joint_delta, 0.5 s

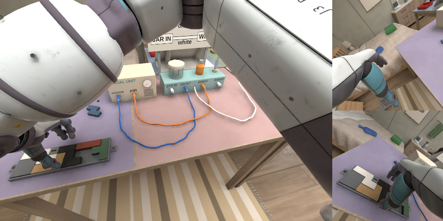R joints 146 0 -107 115 -112 85 -58, 567 235 858, 1 0 -100, 100 -7 1, 84, tips 22 6 153, 30 110 155, 6 110 155. L joints 146 84 -97 100 87 -64 12, 721 570 983, 2 0 -100, -100 9 -2, 119, tips 21 14 152, 30 -128 154, 6 -130 155. Torso joints 281. Camera 257 -24 1235, 70 -21 -69, -29 -96 0

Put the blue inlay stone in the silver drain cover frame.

R500518498432523513481483t499508500i500492500m500493500 L500500500500500500500499t500500501i500499500m500501500
